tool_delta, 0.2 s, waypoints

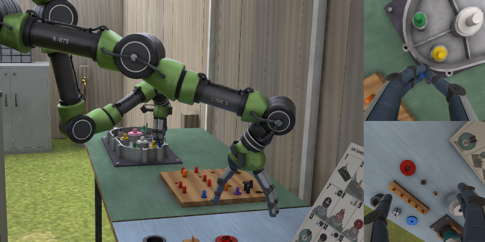R 160 434 1145, 0 100 -1, 90 0 -44, 126, tips 0 -75 146, 12 74 147, -12 74 147. L -72 473 1929, -2 100 -6, 30 7 95, 0, tips 0 8 145, 12 -6 146, -12 -10 147. Base. Camera 567, 1 20 98, 100 -3 0

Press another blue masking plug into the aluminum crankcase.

R500500500 L500501505t500497499i500502499m500504499 B500500500
